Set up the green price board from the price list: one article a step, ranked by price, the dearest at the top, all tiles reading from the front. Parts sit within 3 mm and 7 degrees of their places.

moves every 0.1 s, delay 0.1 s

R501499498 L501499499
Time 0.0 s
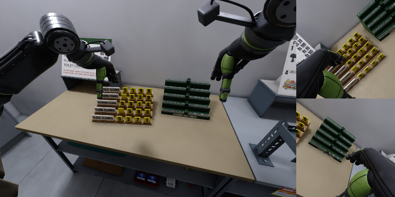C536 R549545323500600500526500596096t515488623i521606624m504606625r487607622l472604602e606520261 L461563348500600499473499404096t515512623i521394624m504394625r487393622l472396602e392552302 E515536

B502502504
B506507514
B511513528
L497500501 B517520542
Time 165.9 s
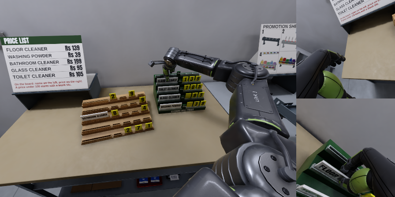C540 R529601416515599508493493600001t515539625i524553626m506555625r490543555l478542551e578553333 L381561274500600499558499419096t515512623i521394624m504394625r487393622l472396602e373550191 E464540

Rt502508497i499495498m500497499
R500499498t501503499i500498499m500499499
R500498498t500499500i500501500m500501500
R500496498t500497500i500503500m500503500
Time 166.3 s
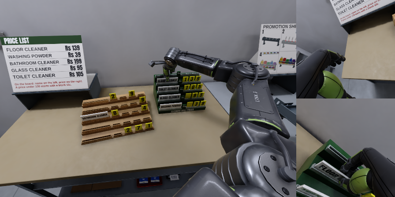C540 R530601416515599508493493600002t515538625i524554626m506555625r490543555l478542551e579553333 L381561274500600499558499419096t515512623i521394624m504394625r487393622l472396602e373550191 E464540

R500487498t500495500i500505500m500505500
R497479497t500495500i499508500m500506500r500498504l501498502e498490500
R482479491500498498500t500497500i500505500m500503500r500499503l501497504
R465484482500496496500t500497500i500504500m500503500r500498507l500499504
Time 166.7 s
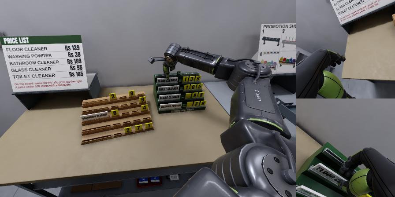C540 R529596415515599508493493600011t515534625i524559626m506560625r490542556l478542551e579551332 L381561274500600499558499419096t515512623i521394624m504394625r487393622l472396602e373550191 E464540

R452496473500494493500r500499504l500499503
R448508466501493491500
R452517463501493491500r500500502l500500502
R459521463501494493500l500500502e478500508
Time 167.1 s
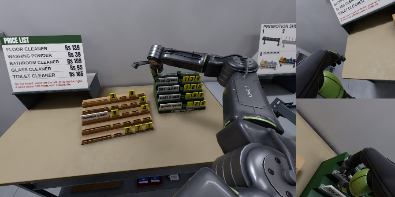C540 R509595404525596511483493598017t515531625i524563626m506563625r490540562l478539556e570549336 L381561274500600499558499419096t515512623i521394624m504394625r487393622l472396602e373550191 E464540

R466520467500495495500r500500502
R472516472500497497500r500500502l500500502
R477514477500498498500r500500502
R481511482500498499500
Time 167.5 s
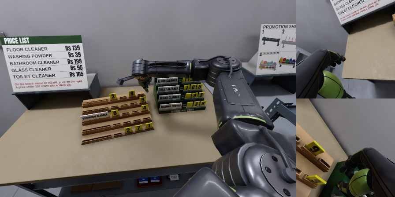C540 R495604391531594514477494597017t515531625i524563626m506563625r490540565l478539558e561550339 L381561274500600499558499419096t515512623i521394624m504394625r487393622l472396602e373550191 E464540

R488508488l501500501
R493505493500499499500
R498502496
R500500498
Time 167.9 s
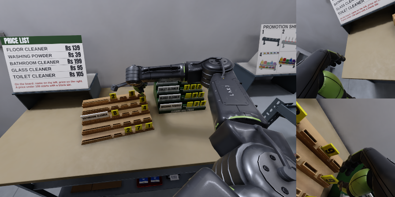C540 R490607386532594514475494597017t515531625i524563626m506563625r490540566l479540559e557552341 L381561274500600499558499419096t515512623i521394624m504394625r487393622l472396602e373550191 E464540

hold
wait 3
R501500500
hold
hold
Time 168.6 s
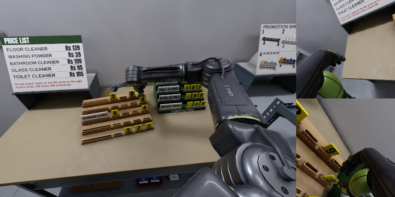C540 R490608386532594514475494597017t515531625i524563626m506563625r490540566l479540559e556552341 L381561274500600499558499419096t515512623i521394624m504394625r487393622l472396602e373550191 E464540

hold
R502504498
R502510497500500501500
R502514498e500502500
R502514499e497504501
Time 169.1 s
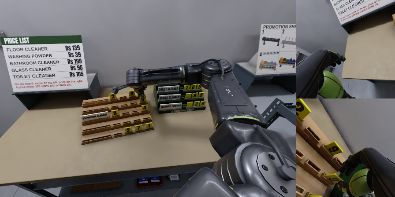C540 R491611386531594514475494597017t515531625i524563626m506563625r490540566l479540559e557553341 L381561274500600499558499419096t515512623i521394624m504394625r487393622l472396602e373550191 E464540

R501510499e496504501
R501506499t500506500i500494500m500496501
R501503499
Rt500506500i500493500m500495500
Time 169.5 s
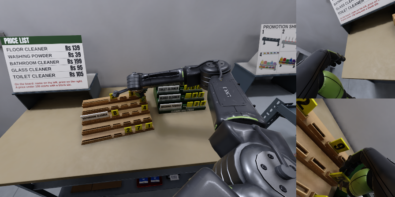C540 R491615386531594514475494597012t515533625i524560626m506561626r490540566l479540559e556554341 L381561274500600499558499419096t515512623i521394624m504394625r487393622l472396602e373550191 E464540

Rt500506499i500493499m500494499
Rt500505500i500493500m500494500
Rt500503500i499497500m500495500
Rt501502499i499497499m500500499
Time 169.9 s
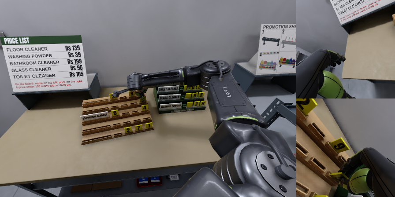C540 R491615386531594514475494597002t515537625i525554627m506555626r490540566l479540559e556554341 L381561274500600499558499419096t515512623i521394624m504394625r487393622l472396602e373550191 E464540

Rt501507497i498496498m500499498r500500499l500500499
Rt502512495i499494497m500497497r500500497l500500497
Rm500496498
R500497499t501510497r500500497
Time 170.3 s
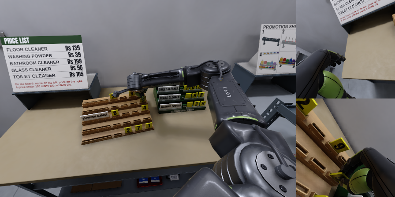C540 R491615386531594514475494597001t515539624i524554626m506555625r490540564l479540557e556554341 L381561274500600499558499419096t515512623i521394624m504394625r487393622l472396602e373550191 E464540

R501488499i498494498r500500497l501501498
R505477501l501501498
R520470507500501500500r500500497l500501498
R537467515500502500500
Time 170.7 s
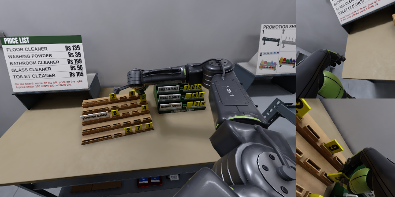C540 R492611386531594514475494597001t515539624i524554626m506555625r491540561l479540555e558553340 L381561274500600499558499419096t515512623i521394624m504394625r487393622l472396602e373550191 E464540

R551467522500502500500r499500497l500500498
R559466527500502500500e540492484
R562467531500503500500r500501498l500501498e535494484
R561469533500504500500e529497485
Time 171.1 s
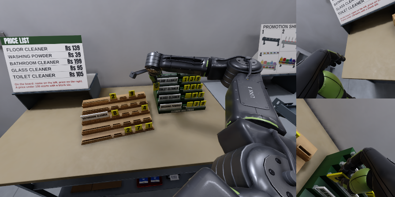C540 R511597395531594513478494597001t515539624i524554626m506555625r490540558l479541553e573549335 L381561274500600499558499419096t515512623i521394624m504394625r487393622l472396602e373550191 E464540

R561472536500504500500
R561477537501504499500r499501499l500500499
R563484538501504499500
R563490537501503500500
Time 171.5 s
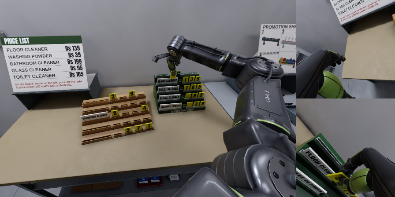C540 R540585412532594511484494599001t515539624i524554626m506555625r490541557l478542551e583549330 L381561274500600499558499419096t515512623i521394624m504394625r487393622l472396602e373551191 E464540

R560495533500502500500r500502499
R556498530501502499500e499498500
R548501525
R540501519
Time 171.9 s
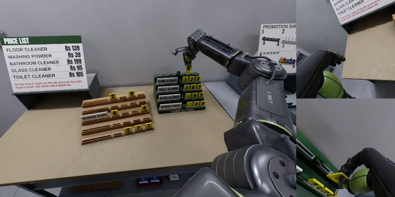C540 R566584426533594509488494599001t515539624i524554626m506555625r490543556l478542551e584549329 L381561274500600499558499419096t515512623i521394624m504394625r487393622l472396602e373550191 E464540

R531502514
R524502510
R515502506
R509502503
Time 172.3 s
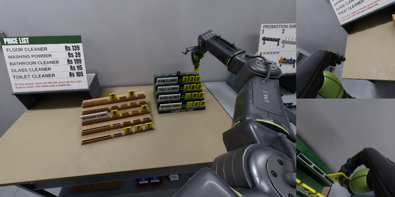C540 R577585432533594510487494599001t515539624i524554626m506555625r490543556l478542551e582550330 L381561274500600499558499419096t515512623i521394624m504394625r487393622l472396602e373550191 E464540

R504501501
hold
hold
hold
hold
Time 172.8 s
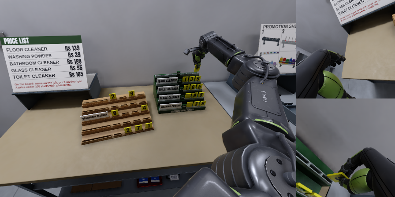C540 R580587434533594510487494599001t515539624i524554626m506555625r490543556l478542551e581550331 L381561274500600499558499419096t515512623i521394624m504394625r487393622l472396602e373550191 E464540

hold
R499498498
hold
R499497498
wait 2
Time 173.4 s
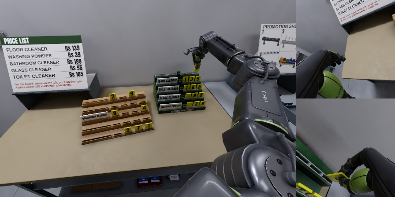C540 R580586433533594510487494599001t515539624i524554626m506555625r490543556l478542551e582550330 L381561274500600499558499419096t515512623i521394624m504394625r487393622l472396602e373550191 E464540

R500499498500501501500
R500500497500505502500
R500502497501508502500
R499503497501506501500
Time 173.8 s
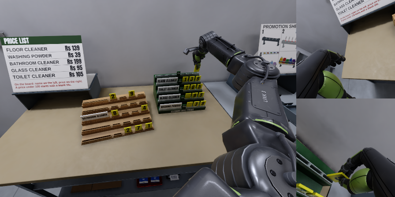C540 R580587433532594509492493599001t515539624i524554626m506555625r490543556l478542551e581550330 L381561274500600499558499419096t515512623i521394624m504394625r487393622l472396602e373550191 E464540

R500504498
R500504498
R500504498
R500504498
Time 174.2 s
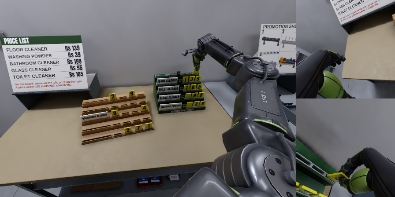C540 R580589433531595508496493600001t515539624i524554626m506555625r490543556l478542551e582551330 L381561274500600499558499419096t515512623i521394624m504394625r487393622l472396602e373550191 E464540

R500504499
R499504499
R499504499
R499503498
